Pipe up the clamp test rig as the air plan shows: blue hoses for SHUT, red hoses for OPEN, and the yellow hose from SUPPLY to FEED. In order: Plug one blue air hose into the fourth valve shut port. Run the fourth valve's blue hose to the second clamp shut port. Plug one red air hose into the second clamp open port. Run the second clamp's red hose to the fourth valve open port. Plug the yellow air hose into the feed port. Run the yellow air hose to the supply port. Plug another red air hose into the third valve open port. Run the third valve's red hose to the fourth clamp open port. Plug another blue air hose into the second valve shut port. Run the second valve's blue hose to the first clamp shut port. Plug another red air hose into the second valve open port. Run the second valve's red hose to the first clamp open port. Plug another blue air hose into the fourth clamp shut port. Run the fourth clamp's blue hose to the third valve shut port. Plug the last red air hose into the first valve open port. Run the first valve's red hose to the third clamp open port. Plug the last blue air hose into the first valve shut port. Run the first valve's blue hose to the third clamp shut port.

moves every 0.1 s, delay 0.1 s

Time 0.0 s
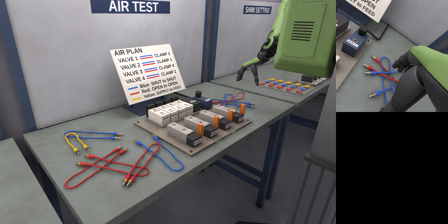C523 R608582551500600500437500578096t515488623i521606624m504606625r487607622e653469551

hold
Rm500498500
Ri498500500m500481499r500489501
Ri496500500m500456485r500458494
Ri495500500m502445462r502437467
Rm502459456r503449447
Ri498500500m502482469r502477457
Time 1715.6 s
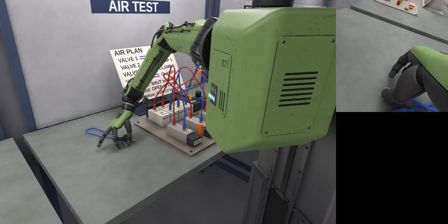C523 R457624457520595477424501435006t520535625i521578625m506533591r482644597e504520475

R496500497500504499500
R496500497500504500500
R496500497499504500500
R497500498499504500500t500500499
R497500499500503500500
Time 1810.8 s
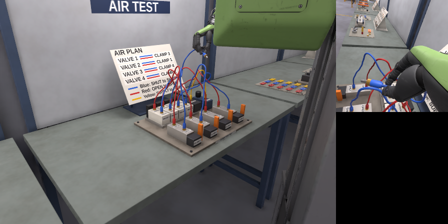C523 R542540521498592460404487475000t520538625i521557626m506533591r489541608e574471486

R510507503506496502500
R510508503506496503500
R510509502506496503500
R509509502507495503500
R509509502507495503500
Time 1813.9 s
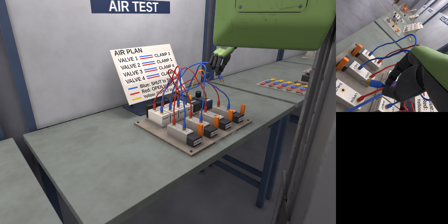C523 R561564521476597502429484431000t520538625i521557626m506533591r489541608e586480482

R505510494504496504500
R506511493505496505500
R505510492505496505500
R505510492505496505500
R505510492506496505500
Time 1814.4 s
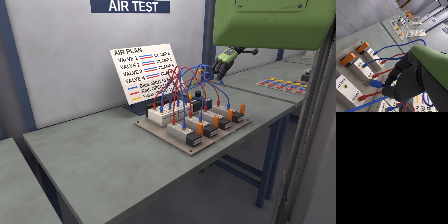C523 R563569518467594508436484425000t520538625i521557626m506533591r489541608e590483480

R504511492506496506500
R503510492506496506500
R502510493506497505500
R501510493506497505500
R501510493506497506500
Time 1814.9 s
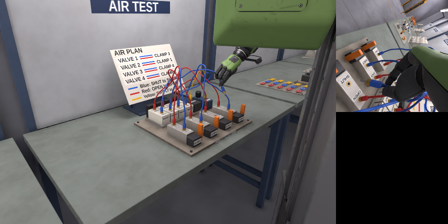C523 R564575514457589516443487419000t520538625i521557626m506533591r489541608e595486477

R501510493506497506500
R500509493507497506500
R499509493507497505500
R499509492507497505500
R499508492507497505500
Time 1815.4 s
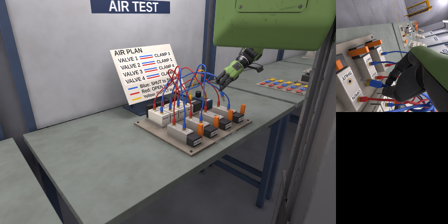C523 R564580511446581523450491414000t520538625i521557626m506533591r489541608e599490474

R498508493506498505500
R498508493506498505500
R498507494505498504500
R498505495504499503500
R497504496504499503500
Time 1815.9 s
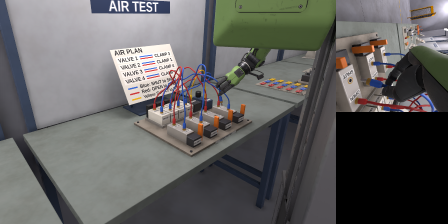C523 R563584508438573529454497411000t520538625i521557626m506533591r489541608e602493471

R498504496504499503500
R499503496503499502500
R499502497502499501500
R499501498502499501500
hold
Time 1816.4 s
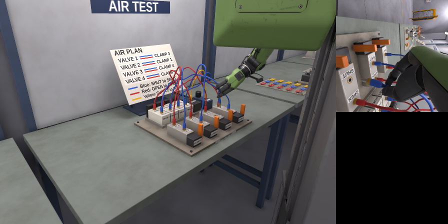C523 R561586506435569532456500410000t520538625i521557626m506533591r489541608e604495469

R500500499
hold
hold
hold
R500499500501500502500
R500498500501500503500
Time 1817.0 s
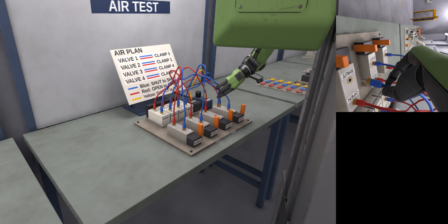C523 R561586506434568532456500410000t520538625i521557626m506533591r489541608e604495469

R499498499501500504500
R499499498502500505500
R499499498503500506500
R499500499504500506500
R499501499504500505500
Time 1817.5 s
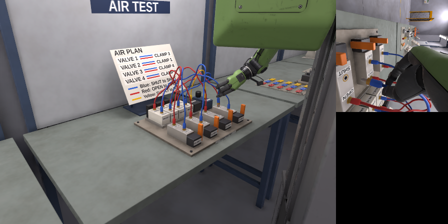C523 R561585506428561534456499410000t520538625i521557626m506533591r489541608e605498467

R499501498503500504500
R499501498502500504500
R499501499502501503500
R500501499502501502500
R500501499502500502500
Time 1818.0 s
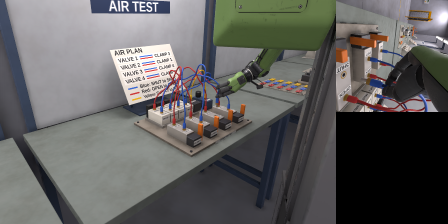C523 R560585505425554538456501410000t520538625i521557626m506533591r489541608e606502464

hold
hold
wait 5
R500503500
R500509500e500509500
R500515500e500515500
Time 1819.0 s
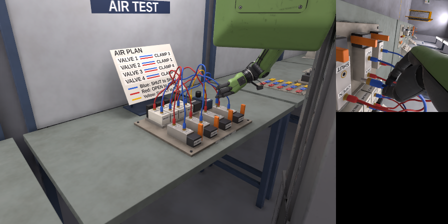C523 R560586505424552538456501410000t520538625i521557626m506533591r489541608e606503464

R500518500e500517500
R500515500e500515500
hold
hold
R500499499
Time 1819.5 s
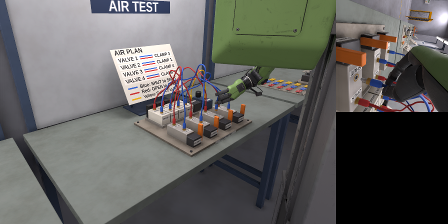C523 R560593505424552538456501410000t520538625i521557626m506533591r489541608e606511464

hold
hold
R500502499500501500500
R500503499500502501500
R500503499501502501500
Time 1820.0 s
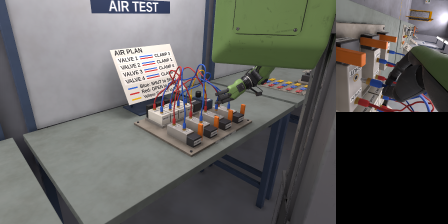C523 R560593505424552539455501411000t520538625i521557626m506533591r489541608e606511464

R500503499501502501500
R500503499
R501502499
R500501500500501500500
hold
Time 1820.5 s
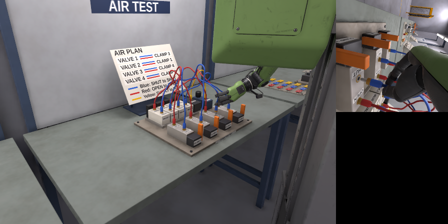C523 R560595505424551541453501412000t520538625i521557626m506533591r489541608e606512462

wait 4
R501499499
hold
hold
hold
R499501499
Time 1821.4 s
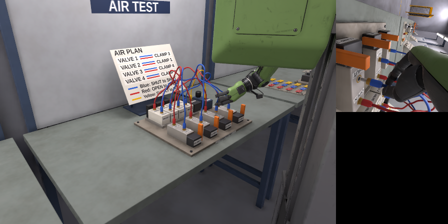C523 R560595505425551541452501412000t520538625i521557626m506533591r489541608e606513462

R499503499501502500500
R500504500
R500503500500502500500
R499503500
R499503499500502500500
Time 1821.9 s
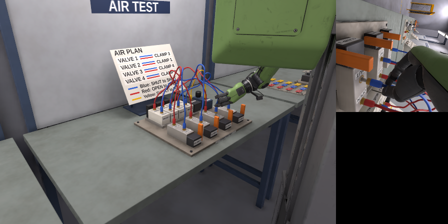C523 R560597505426551544450501413000t520538625i521557626m506533591r489541608e607514461

R500502499
hold
hold
hold
Rt500506498i499493497
hold
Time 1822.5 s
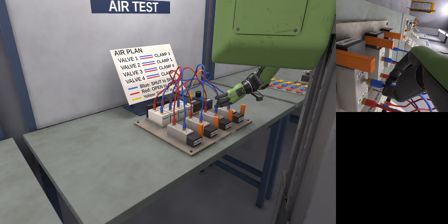C523 R560597505426551544449501414000t520538625i521556625m506533591r489541608e607514461

Ri500493497
hold
hold
hold
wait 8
R500501500
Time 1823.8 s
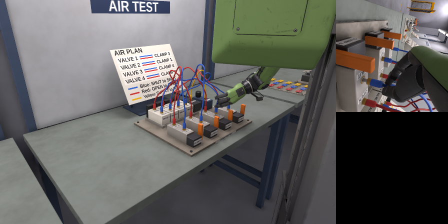C523 R560597505426551544449501414000t520539625i522557625m506533591r489540608e607514461

R500504500e500504499
R500507499e500508500
R500506500
hold
hold
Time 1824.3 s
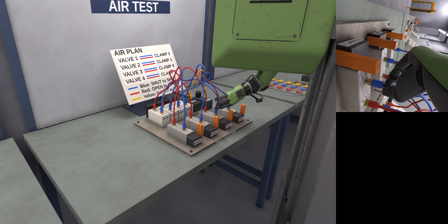C523 R560599505426551545449501414000t520539625i522557625m506533591r489540608e607516461

hold
R500502500
R500503500500501500500
hold
R501502500500501500500
hold
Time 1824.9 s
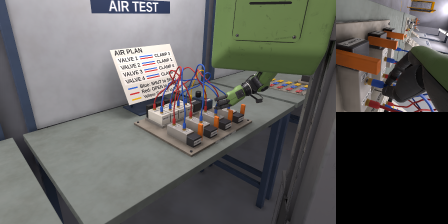C523 R560600505426551545448501414000t520539624i521557625m506533591r489540608e607517461

hold
hold
R500503500
R500504500
R500504500
hold
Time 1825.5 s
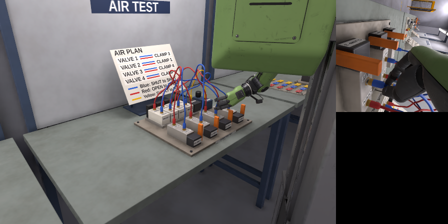C523 R560600505427551545448501414000t520538624i521557625m506533590r489540608e607517461

hold
hold
R501504501
R501506500i499490496
Ri498486494
Ri499487495
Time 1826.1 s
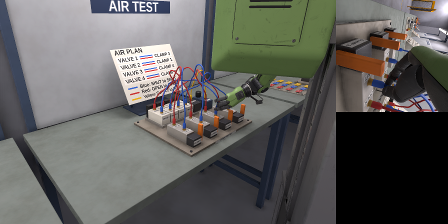C523 R560601505427551546448501415000t520538625i521556625m506533590r490540607e607518461

Ri500491497
Ri501493497
hold
Ri500494498
R500504501
R500505501
R501505501i499493497
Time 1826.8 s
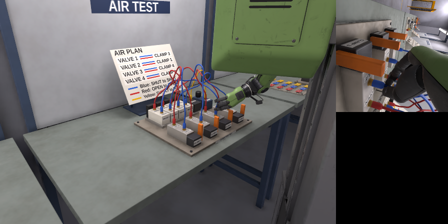C523 R560601505427550545448501414000t519538625i521556625m506533590r490540607e607519461

Ri499488495
Ri499484493
hold
hold
Rt502509498
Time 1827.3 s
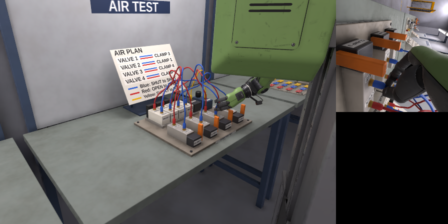C523 R560602505426550545449501414000t519537625i521555625m506533590r490540607e607520461

R501503501t502515495i498485493
R501501501t503522492e501497499
R501499501t504527489
Rt504514495i502490495
Rt503509497i502493497
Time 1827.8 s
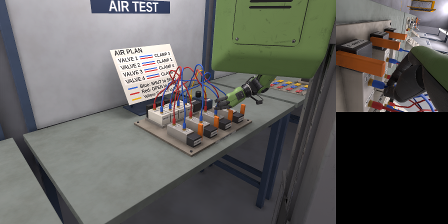C523 R560601505427551545448501415000t517539625i518555625m505533590r490540607e607519460

Rt503507498i502493498
Rt502506498i501493498
Ri501494498
hold
R500500501
R500499501
hold
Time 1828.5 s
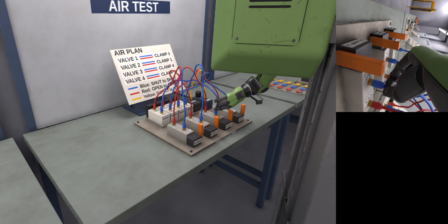C523 R560601505427551545448501415000t519538624i521556625m505533590r489541608e607518461

hold
hold
R501499500
hold
R500499500
hold
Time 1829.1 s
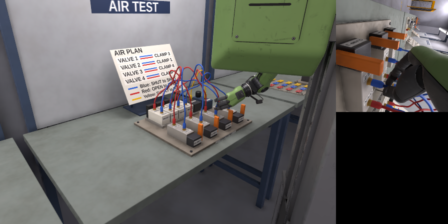C523 R560601505427551545448501415000t519538624i521556625m505533591r489541608e607518460

hold
hold
hold
R500498500
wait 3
Rt501497500i500504501r499505505
Rt501494500i500508501r498513508
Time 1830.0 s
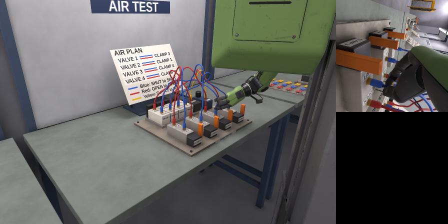C523 R560600505427551545448501415000t519538624i521556625m505533591r489541608e607517460

Rr499513508
Rr500515507
Ri500501500r501515506
Rr501515504
Rr500513502
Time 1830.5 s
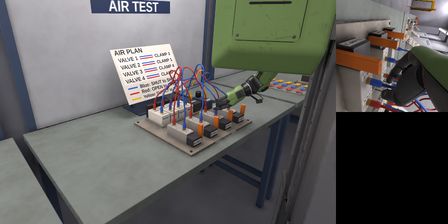C523 R560600505427551545448501415001t520533624i521563626m506533591r488560620e607517461

Rr499512501
Rr499512500
R500500499r499512500
hold
hold
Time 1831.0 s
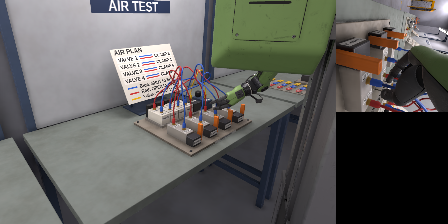C523 R560600505427551545448501415001t520533624i521563626m506533591r488581622e607517460

R501498500
R502496499499499501500
R502494498499498501500
R503493498499497501500
R504492498498497501500
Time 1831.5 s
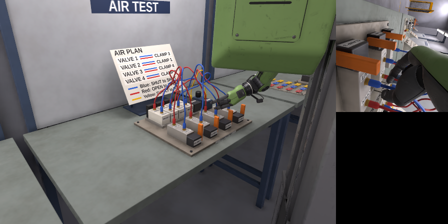C523 R561599505425551544449500414001t520532624i521563626m506533591r487585622e607517461

R505491497498497502500
R506490497498496502500
R507489497498496502500
R508490496498496502500
R509491495498496503500
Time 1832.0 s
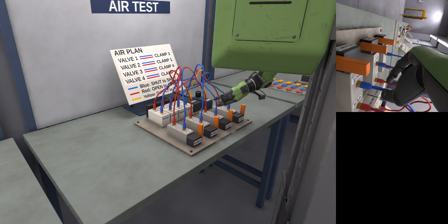C523 R564594503421550536455495411001t520532624i521563626m506533591r487585622e607515462

R509491494498497503500
R509491495499497502500
R509490495499497502500
R508491495498497502500
R508492495498497502500
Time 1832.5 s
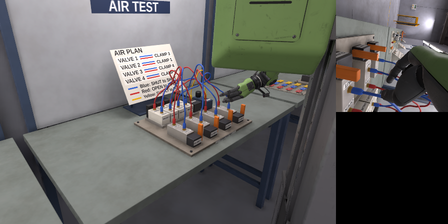C523 R569589500417547530462490408001t520532624i521563626m506533591r487585622e607514462

R509492495499497502500
R510492494499497502500
R510492494499498502500
R510493495499498502500
R510493494499498502500
